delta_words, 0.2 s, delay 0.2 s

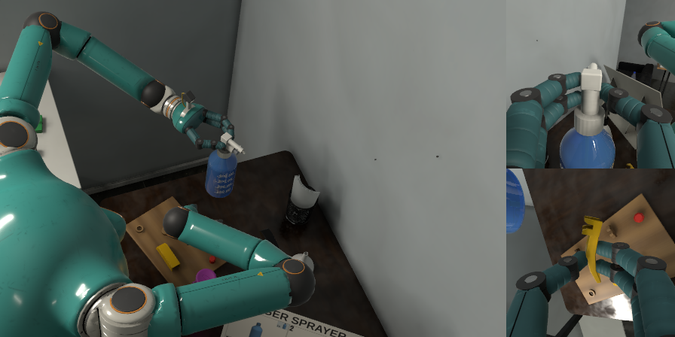R 19 1457 820, 17 86 47, 13 46 -88, 4, tips 0 -10 145, 12 12 146, -12 11 146. L 73 1242 935, 78 -7 -62, -62 0 -78, 13, tips 0 15 145, 12 -15 146, -12 -14 146. Base. Camera 2300, 9 82 57, 99 -11 0

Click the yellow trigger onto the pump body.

R right 52 up 69 away 37 tipaway 16 ccw 21 tipright 23 close 4t500522489i500482492m500483492 L right 25 down 21 away 18 ccw 14 close 13t500473486i500527486m500523489 B500500500
